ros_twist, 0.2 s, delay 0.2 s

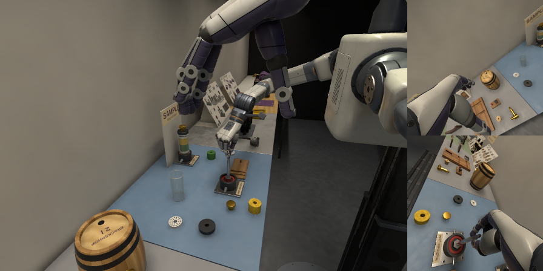R 455 -15 170, 0 0 -100, 49 87 0, 0, tips 7 38 123, 19 54 125, 7 45 63, -10 43 56, -22 42 51. L 332 470 532, 0 0 -100, -100 0 0, 96, tips 15 12 123, 21 -106 124, 4 -106 125, -13 -107 122, -28 -104 102. Base. Camera 283 722 608, 32 -85 -42, -94 -34 -4

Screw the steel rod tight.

right_twist: {linear: {x: 0.000, y: 0.000, z: 0.000}, angular: {x: 0.01, y: 0.00, z: -0.19}}
right_gripper: {position: 0.000}
right_thumb: {thumb_x: 0.007, thumb_y: 0.020, thumb_z: -0.018}
right_index: {index_x: 0.006, index_y: -0.014, index_z: -0.011}
right_middle: {middle_x: 0.000, middle_y: 0.000, middle_z: 0.000}
right_ring: {ring_x: 0.000, ring_y: 0.000, ring_z: 0.000}
right_little: {little_x: 0.000, little_y: 0.000, little_z: 0.000}
left_twist: {linear: {x: 0.000, y: 0.000, z: 0.000}, angular: {x: 0.00, y: 0.00, z: 0.00}}
left_gripper: {position: 0.096}
left_thumb: {thumb_x: 0.000, thumb_y: 0.000, thumb_z: 0.000}
left_index: {index_x: 0.000, index_y: 0.000, index_z: 0.000}
left_middle: {middle_x: 0.000, middle_y: 0.000, middle_z: 0.000}
left_ring: {ring_x: 0.000, ring_y: 0.000, ring_z: 0.000}
left_little: {little_x: 0.000, little_y: 0.000, little_z: 0.000}
cmd_vel: {linear: {x: 0.000, y: 0.000}, angular: {z: 0.00}}
